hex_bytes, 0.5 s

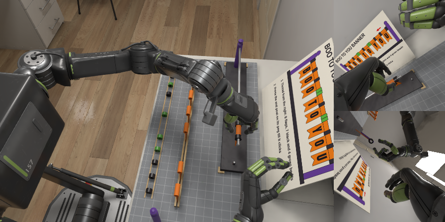R 220 605 256, 91 -12 40, -42 -27 87, 6, tips 15 36 124, 21 58 125, 4 58 125, -13 58 122, -28 60 109. L 156 681 416, 0 100 0, -99 0 16, 15, tips 15 -26 124, 15 -68 125, 6 -43 73, -10 -40 65, -21 -39 58. Base. Camera 844, -6 81 59, 100 7 0

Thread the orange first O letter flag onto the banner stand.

800802800800800800EE88008008008008008008008008008008008008008008005E9AE57EF800800800D968008008008008008008008008008007F37FE800800800800800800
